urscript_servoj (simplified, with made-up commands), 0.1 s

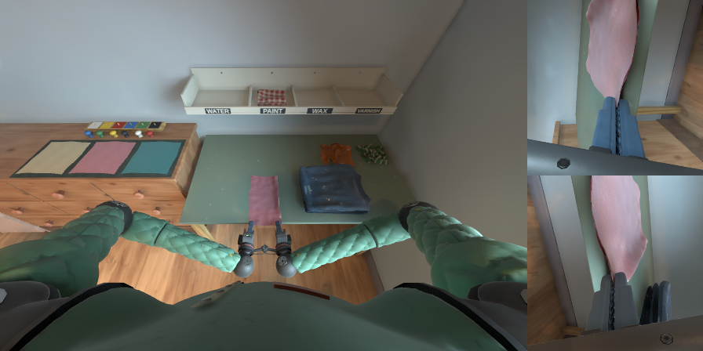R joints 43 35 -119 113 -46 -91 22, 483 -72 772, 95 11 -28, 28 9 96, 2. L joints 43 34 -119 112 -45 -91 21, 482 62 771, 95 -10 -29, -28 10 -96, 2. Torso joints 869. Base. Head 0 52. Camera 136 0 1621, 61 0 -79, 0 -100 0
right: servoj([0.7537, 0.6073, -2.0775, 1.9650, -0.8059, -1.5804, 0.3876])
right: rq_move(250)
left: servoj([0.7541, 0.5877, -2.0775, 1.9594, -0.7938, -1.5943, 0.3740])
left: rq_move(250)
set_torso([0.869])
set_base([0.000, 0.000, 0.0000])
set_head([0.0005, 0.9057])

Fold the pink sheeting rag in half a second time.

right: servoj([0.7730, 0.6253, -2.0598, 2.0083, -0.7115, -1.5392, 0.3652])
right: rq_move(255)
left: servoj([0.7738, 0.6063, -2.0597, 2.0039, -0.7006, -1.5544, 0.3517])
left: rq_move(254)
set_base([0.000, 0.000, -0.0001])
